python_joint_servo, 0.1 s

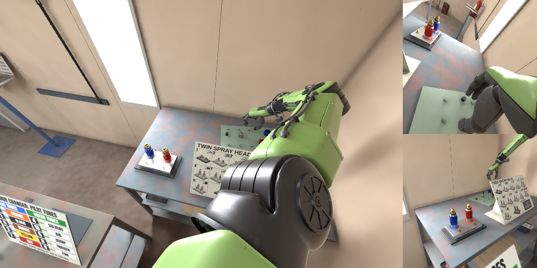R joints -54 82 47 47 76, 237 -692 1063, 0 0 -100, 99 12 0, 47, tips 15 16 124, 24 78 125, 6 78 125, -10 41 66. Torso joints 938. Base. Head -52 50. Camera 97 -62 1689, 40 -51 -77, -79 -61 0
arm.servo_j([-0.938, 1.429, 0.824, 0.817, 1.334])
arm.gripper.move(0.047)
arm.move_thumb(0.015, 0.016, 0.124)
arm.move_index(0.024, 0.078, 0.125)
arm.move_middle(0.006, 0.078, 0.125)
arm.move_ring(-0.010, 0.041, 0.066)
torso.move(0.938)
base.move(0.000, 0.000, 0.000)
head.move(-0.909, 0.873)

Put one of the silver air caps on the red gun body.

arm.servo_j([-0.939, 1.431, 0.828, 0.813, 1.335])
arm.move_thumb(0.015, 0.015, 0.124)
arm.move_middle(0.007, 0.078, 0.125)
base.move(0.000, 0.000, -0.096)
